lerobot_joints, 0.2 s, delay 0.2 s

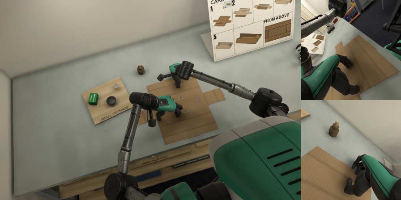R joints 67 13 -57 72 27 -81 54, 641 -44 -1, -7 2 -100, 99 -14 -7, 20, tips 17 24 106, 16 73 108, 6 44 74, -10 40 66, -21 39 60. L joints 54 32 -43 94 83 -86 -53, 477 67 16, 1 0 -100, 13 99 0, 65, tips 15 -6 124, 24 -85 125, 6 -85 124, -9 -41 64, -21 -39 59. Torso joints 230. Base. Camera -3 251 1082, 48 -12 -87, -39 -91 -10
{"right_j1.pos": 67.1, "right_j2.pos": 13.4, "right_j3.pos": -56.7, "right_j4.pos": 72.1, "right_j5.pos": 27.0, "right_j6.pos": -81.0, "right_j7.pos": 53.6, "right_grip.pos": 20, "right_thumb_x.pos": 16.5, "right_thumb_y.pos": 23.7, "right_thumb_z.pos": 106.2, "right_index_x.pos": 16.4, "right_index_y.pos": 72.5, "right_index_z.pos": 108.3, "right_middle_x.pos": 6.1, "right_middle_y.pos": 43.8, "right_middle_z.pos": 74.2, "right_ring_x.pos": -9.9, "right_ring_y.pos": 40.0, "right_ring_z.pos": 66.4, "right_little_x.pos": -21.4, "right_little_y.pos": 39.1, "right_little_z.pos": 59.8, "left_j1.pos": 53.9, "left_j2.pos": 31.8, "left_j3.pos": -43.0, "left_j4.pos": 94.4, "left_j5.pos": 83.2, "left_j6.pos": -86.5, "left_j7.pos": -53.0, "left_grip.pos": 67, "left_thumb_x.pos": 15.2, "left_thumb_y.pos": -5.8, "left_thumb_z.pos": 124.3, "left_index_x.pos": 23.8, "left_index_y.pos": -85.5, "left_index_z.pos": 124.9, "left_middle_x.pos": 6.2, "left_middle_y.pos": -85.1, "left_middle_z.pos": 124.5, "left_ring_x.pos": -9.5, "left_ring_y.pos": -40.7, "left_ring_z.pos": 64.2, "left_little_x.pos": -20.9, "left_little_y.pos": -38.9, "left_little_z.pos": 58.5, "t1.pos": 229.8, "forward.pos": 0.0, "left.pos": 0.0, "turn_left.pos": 0.0}

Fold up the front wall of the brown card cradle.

{"right_j1.pos": 66.4, "right_j2.pos": 14.9, "right_j3.pos": -57.2, "right_j4.pos": 76.2, "right_j5.pos": 24.8, "right_j6.pos": -81.5, "right_j7.pos": 55.6, "right_grip.pos": 17, "right_thumb_x.pos": 16.5, "right_thumb_y.pos": 23.7, "right_thumb_z.pos": 106.2, "right_index_x.pos": 17.5, "right_index_y.pos": 65.4, "right_index_z.pos": 106.2, "right_middle_x.pos": 6.4, "right_middle_y.pos": 43.8, "right_middle_z.pos": 74.5, "right_ring_x.pos": -10.2, "right_ring_y.pos": 40.2, "right_ring_z.pos": 66.6, "right_little_x.pos": -21.0, "right_little_y.pos": 38.8, "right_little_z.pos": 60.0, "left_j1.pos": 52.7, "left_j2.pos": 31.8, "left_j3.pos": -43.6, "left_j4.pos": 93.4, "left_j5.pos": 82.4, "left_j6.pos": -85.4, "left_j7.pos": -54.3, "left_grip.pos": 66, "left_thumb_x.pos": 15.2, "left_thumb_y.pos": -7.7, "left_thumb_z.pos": 124.8, "left_index_x.pos": 23.6, "left_index_y.pos": -85.6, "left_index_z.pos": 125.6, "left_middle_x.pos": 6.1, "left_middle_y.pos": -85.4, "left_middle_z.pos": 124.8, "left_ring_x.pos": -10.0, "left_ring_y.pos": -40.7, "left_ring_z.pos": 64.7, "left_little_x.pos": -20.6, "left_little_y.pos": -38.9, "left_little_z.pos": 58.6, "t1.pos": 228.9, "forward.pos": 0.0, "left.pos": 0.0, "turn_left.pos": 0.0}
